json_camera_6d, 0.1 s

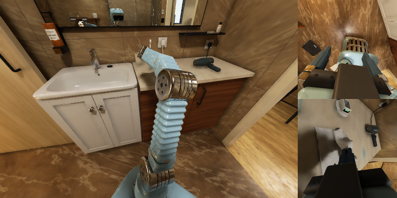R 118 -229 711, 61 5 79, 62 -66 -43, 4. L -493 229 157, 0 78 62, 52 -53 66, 94. Camera 1170, 0 -78 -63
{"right": {"position": [0.118, -0.229, 0.711], "rotation": [-0.499, -0.751, 0.432, 0.619, -0.658, -0.429], "gripper": 0.004}, "left": {"position": [-0.493, 0.229, 0.157], "rotation": [-0.852, -0.327, 0.409, 0.524, -0.532, 0.665], "gripper": 0.094}}

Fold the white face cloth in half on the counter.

{"right": {"position": [0.114, -0.225, 0.713], "rotation": [-0.519, -0.729, 0.447, 0.568, -0.685, -0.457], "gripper": 0.000}, "left": {"position": [-0.493, 0.229, 0.157], "rotation": [-0.852, -0.328, 0.409, 0.524, -0.533, 0.664], "gripper": 0.094}}
